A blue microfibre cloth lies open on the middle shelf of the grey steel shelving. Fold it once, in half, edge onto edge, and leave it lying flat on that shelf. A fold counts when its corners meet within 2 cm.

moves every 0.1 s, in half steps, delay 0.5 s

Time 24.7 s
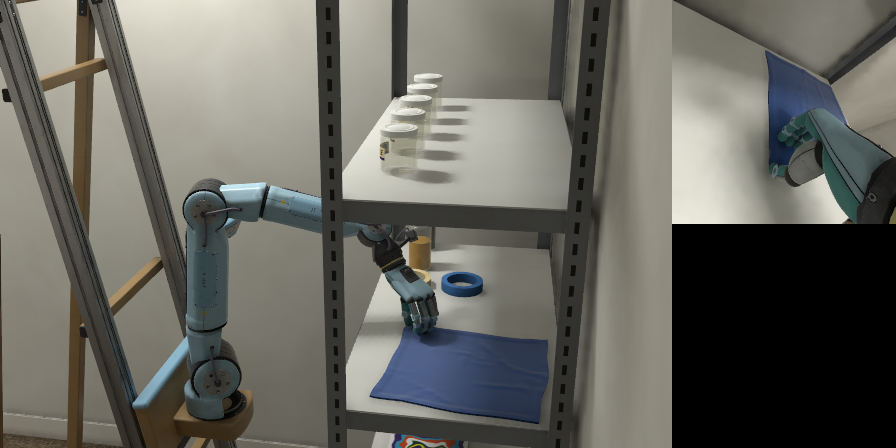C520 R543714662502600498572497430035t515521624i521571625m504571625r488571622l472575610e425648683

R505502494t501506500i500495500m500495500r500495500l500494500
Rt501506500i500495500m500496500r500495500l500494500
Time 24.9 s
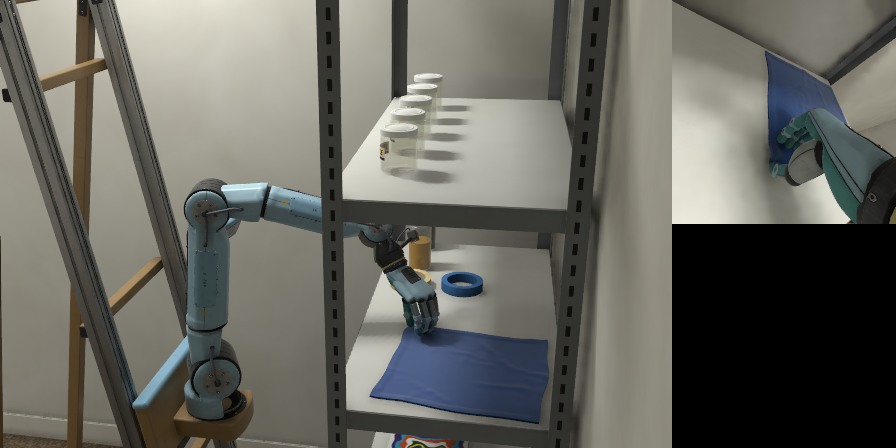C520 R543714661503600498572497430030t515523625i521568625m504567625r488568622l472573610e426648683

Rt500506500i500495500m500495500r500495500l500494500
Rt500506500i500495500m500495500r500495500l500494500
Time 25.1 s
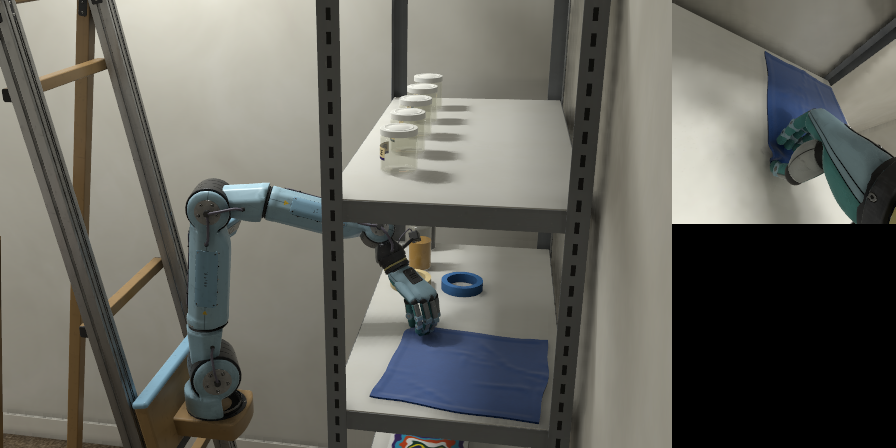C520 R544714660503600498572497430025t514525625i521564625m504564625r488565622l472570610e427648684

Rt500506500i500494500m500495500r500494500l501494500
Rt500507499i500494499m500495500r500494500l501494500
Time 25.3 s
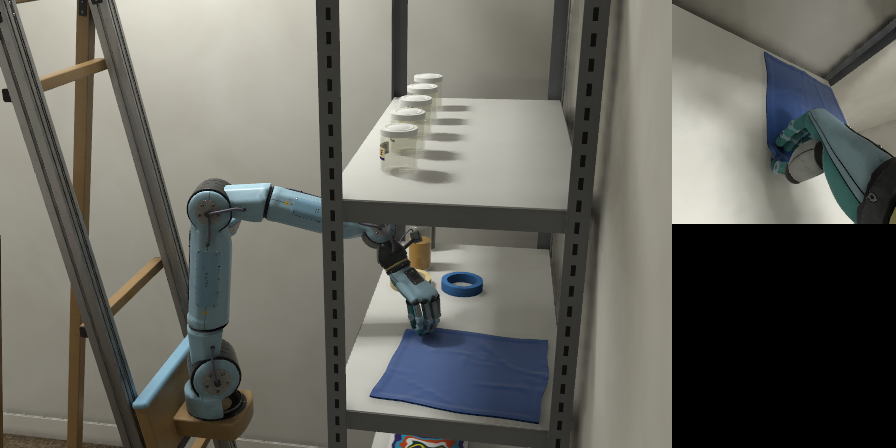C520 R545714660503600498572497430019t514527625i521561625m504561625r488562622l472567610e427648684

Rt500507500i500493499m500495500r500494500l500494499
Rt501503499i500493498m500494500r500495500l500494499
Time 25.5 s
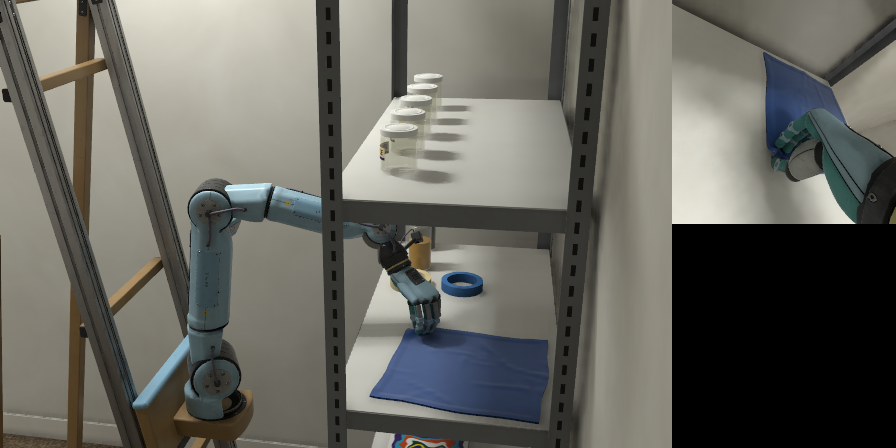C520 R545714659503600498572497430014t515530625i521559625m504559625r488559622l472564610e428648684

R499498502t501505499i500496499m500498499l500495500
R500494500t501511497i499493498m500496498
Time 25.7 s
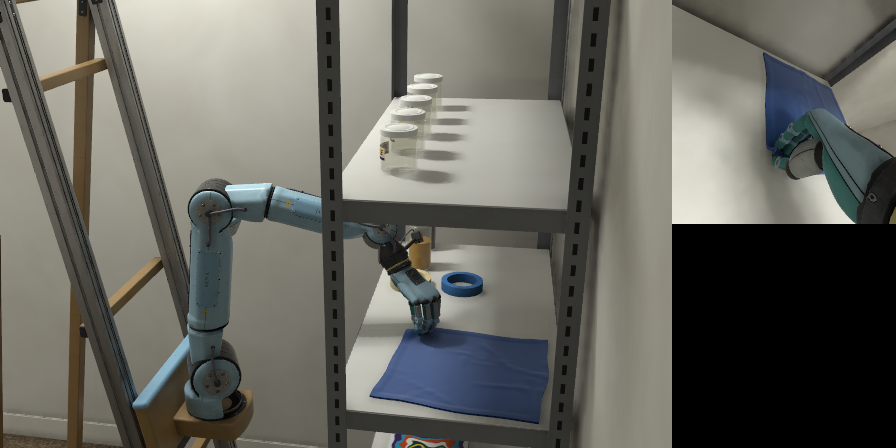C520 R546714659503600498572497430009t515532625i521556626m504556625r488556622l472561610e428648684

R503488500498496499500t501516495i499492497
R510470497495492496500t502518495i499490497m500495498
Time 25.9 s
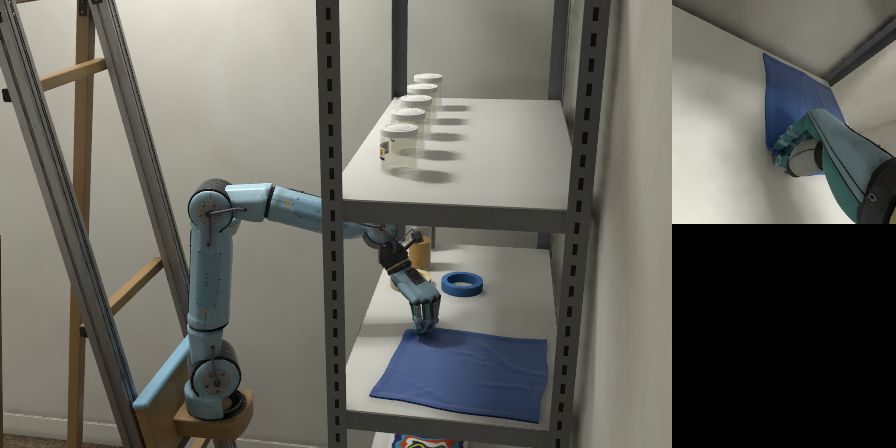C520 R546714659503600498572497430004t515535625i521554626m504554625r488553622l472557610e428648684

R519450494494486495500
R529432491492480491500
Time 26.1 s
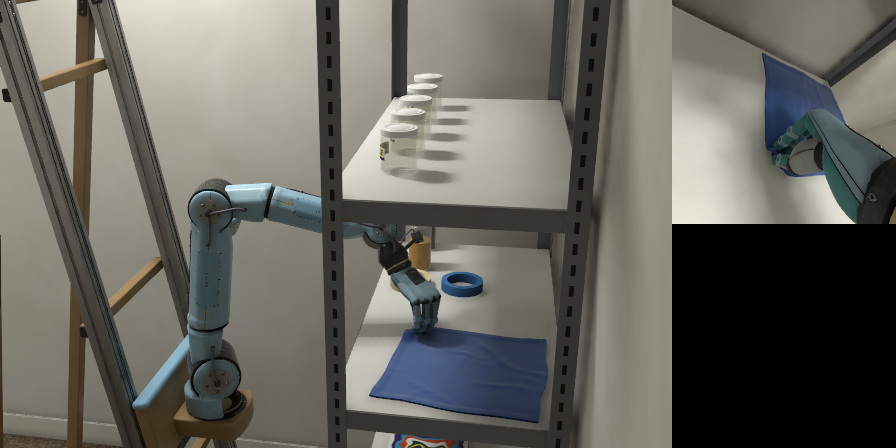C520 R546714659503600498572496430002t514535626i521553626m504552626r488549622l472552609e428648684

R538424488489472487500
R545426486489466482500t501518494i498490496
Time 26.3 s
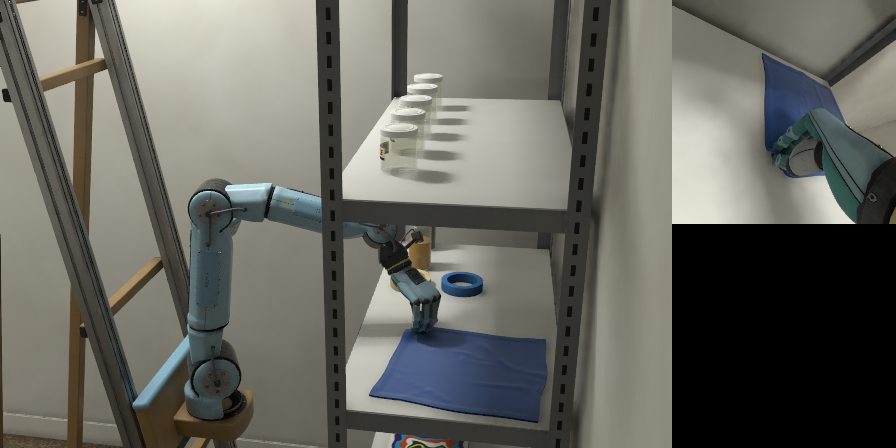C520 R546714659503600498572497430002t515535626i521552626m504551626r488547622l472550610e428648684

R549432484489462482500
R553442482490462480500m501495498
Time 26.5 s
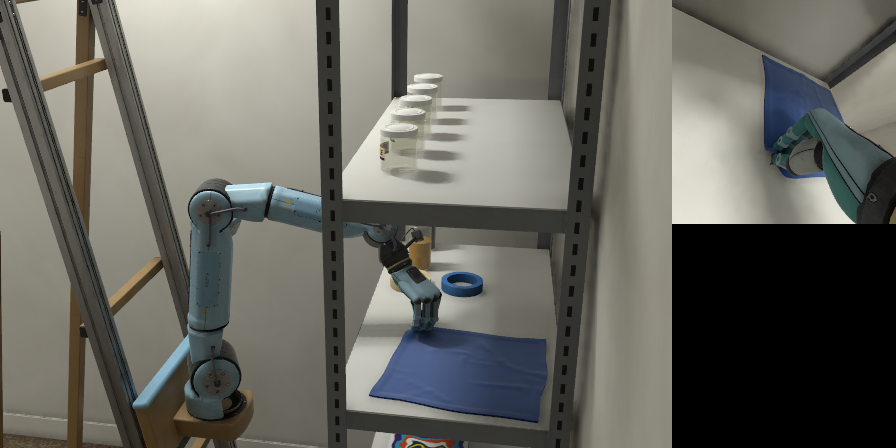C520 R546712659503600497573496432001t515536625i522552626m504551626r488547622l472549610e428648684

R557452480490462480500
R561460478493464480500
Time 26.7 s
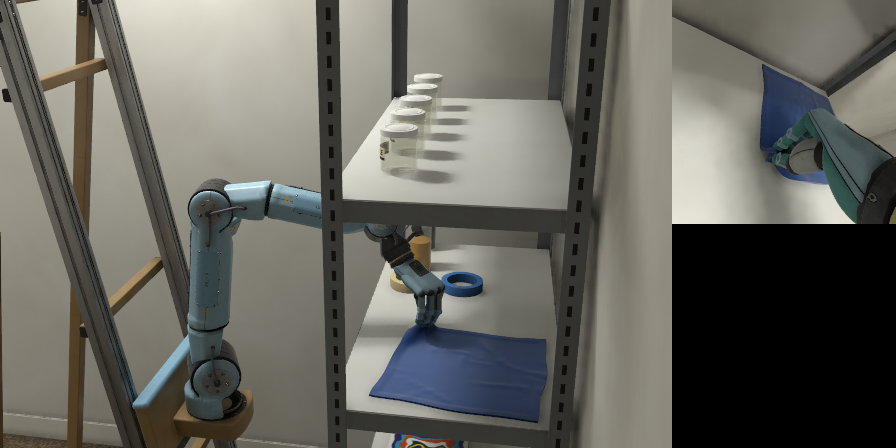C520 R549707658505600495576493435000t515536626i522552626m503550626r488547622l472549610e428648684

R562468476493466480500
R558476478493470482500
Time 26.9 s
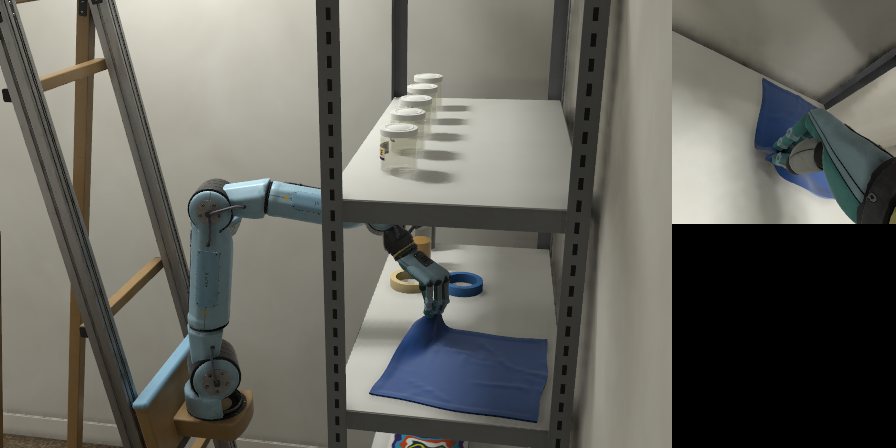C520 R553701657510599493581487443000t515536626i522552626m503550626r488547622l472549610e428648683

R550484479495476484500
R535490486497482488500
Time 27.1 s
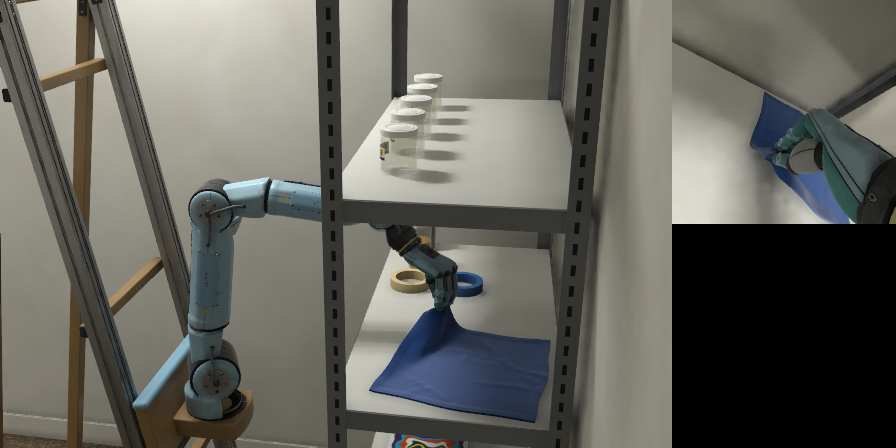C520 R557696655516598491586482453000t515536626i521551626m503550626r488547622l472549610e429648683

hold
R507494498
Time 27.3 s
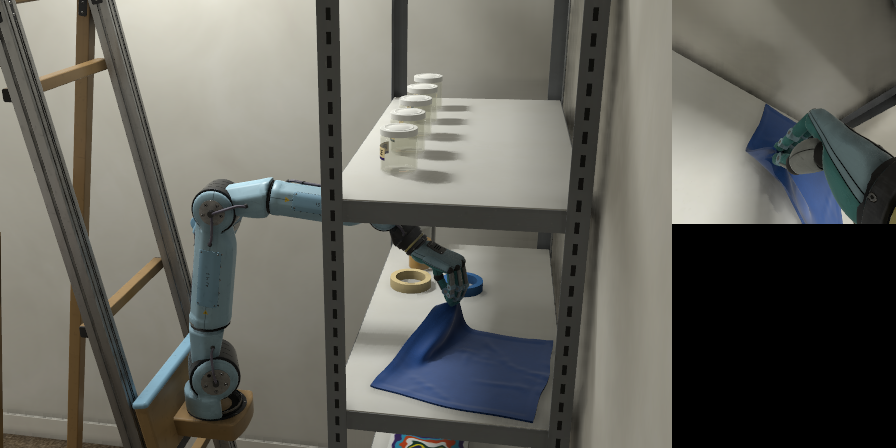C520 R563693654522597491590476463000t515536626i521551626m504549626r488547622l472549610e431648683

hold
hold
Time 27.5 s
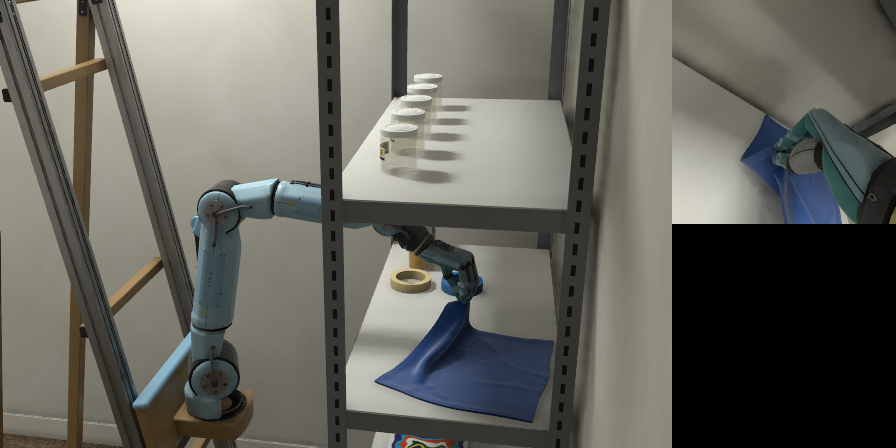C520 R568691652528596491591471472000t515536626i521552626m504549626r488547622l472549610e435649683

hold
hold
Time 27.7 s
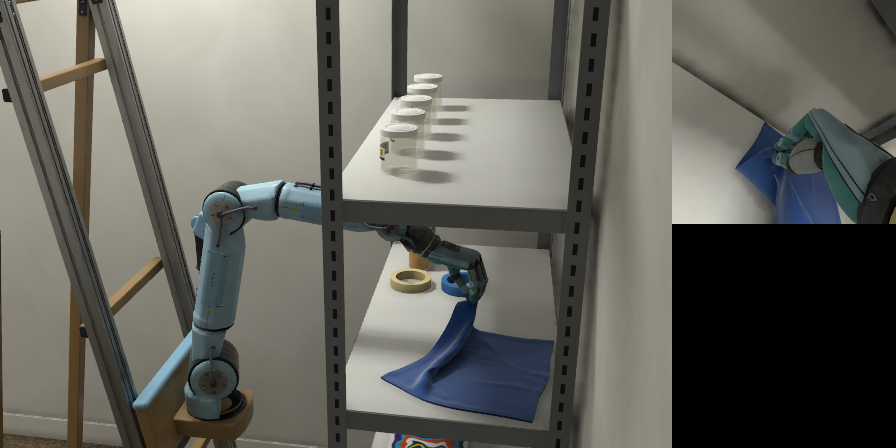C520 R572690650532594492592467478000t515536626i521552626m504549626r488547622l472549610e437649683

R514506498500494497500
R533516492499488492500
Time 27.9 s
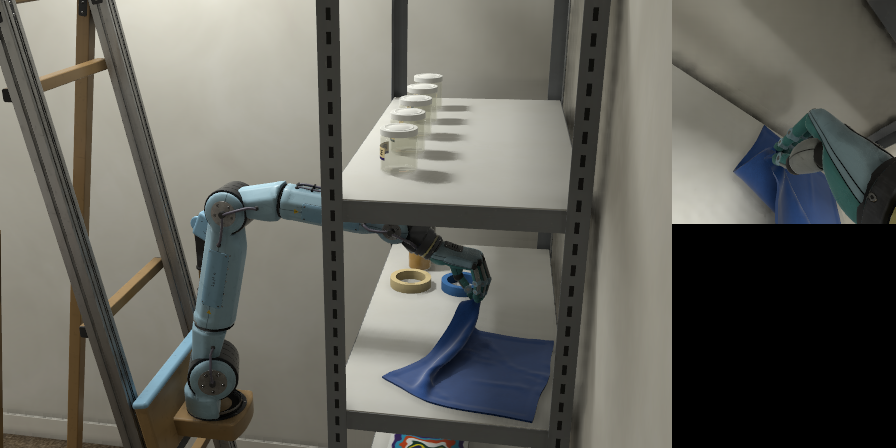C520 R573690650533594492592466479000t515536626i521552626m504549626r488547622l472549610e438649683

R556530484498482489500
R570542479499480484500
R581554475499480484500
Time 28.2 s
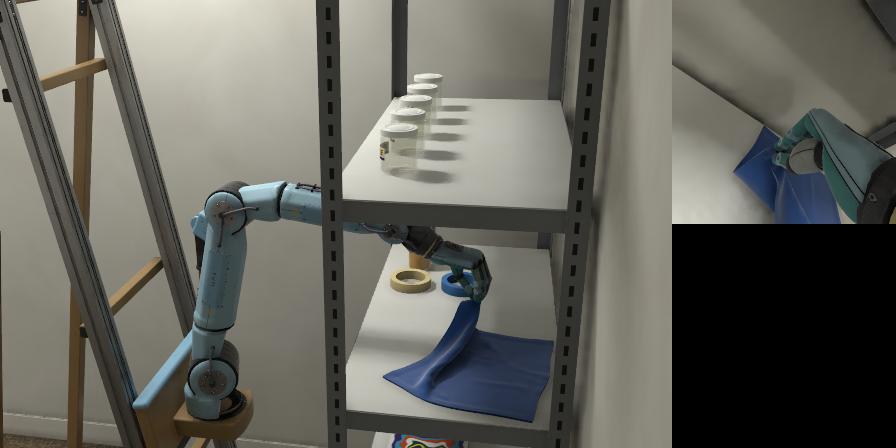C520 R573690650533594492592466479000t515536626i521552626m504549626r488547622l472549610e438649683

R582562473499482484500
R575560476499486487500
